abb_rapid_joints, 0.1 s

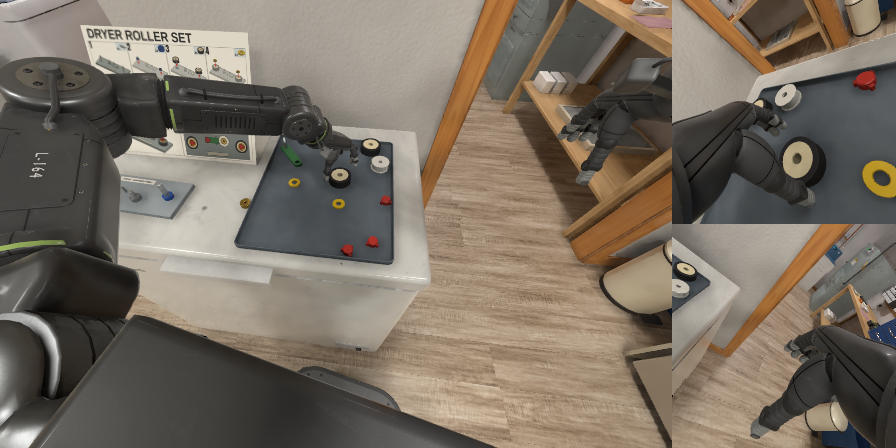R joints 134 56 -113 117 86 -73 60, 498 -213 1092, 0 0 -100, 100 0 0, 81, tips 13 -10 103, 18 89 104, 3 89 105, -11 90 102, -24 88 86. L joints 102 46 -114 98 79 -39 27, 583 157 897, 0 0 -100, -85 53 0, 76, tips 12 5 105, 20 -84 105, 5 -83 105, -8 -34 55, -18 -33 50. Torso joints 656. Base. Camera 124 22 1317, 56 18 -81, 30 -95 0
T_ROB_R: MoveAbsJ [134.4,56.5,-113.4,116.9,85.8,-72.9,60.2], vmax, fine, tool0;
T_ROB_R: g_MoveTo 80.6;
T_ROB_R: Set_thumb [12.6,-10.3,103.3];
T_ROB_R: Set_index [17.7,89.0,104.3];
T_ROB_R: Set_middle [3.3,89.5,105.3];
T_ROB_R: Set_ring [-10.5,89.9,102.2];
T_ROB_R: Set_little [-23.7,87.8,85.8];
T_ROB_L: MoveAbsJ [102.2,45.9,-114.4,98.0,79.5,-39.0,27.4], vmax, fine, tool0;
T_ROB_L: g_MoveTo 76.1;
T_ROB_L: Set_thumb [12.5,5.3,104.5];
T_ROB_L: Set_index [20.3,-83.5,105.5];
T_ROB_L: Set_middle [5.1,-83.3,105.5];
T_ROB_L: Set_ring [-8.0,-34.0,55.2];
T_ROB_L: Set_little [-18.3,-32.7,50.4];
Set_torso [656.4];
Set_base [0.0,0.0,0.0];

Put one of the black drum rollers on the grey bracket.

T_ROB_R: MoveAbsJ [134.3,56.5,-113.4,117.0,85.6,-72.8,60.3], vmax, fine, tool0;
T_ROB_L: MoveAbsJ [100.3,45.5,-115.7,97.1,77.4,-36.5,28.3], vmax, fine, tool0;
T_ROB_L: g_MoveTo 74.9;
T_ROB_L: Set_thumb [12.5,3.7,104.5];
T_ROB_L: Set_index [20.2,-82.9,105.4];
T_ROB_L: Set_middle [4.9,-83.0,105.4];
T_ROB_L: Set_ring [-8.0,-34.0,55.3];
T_ROB_L: Set_little [-18.2,-32.7,50.5];
Set_torso [657.3];
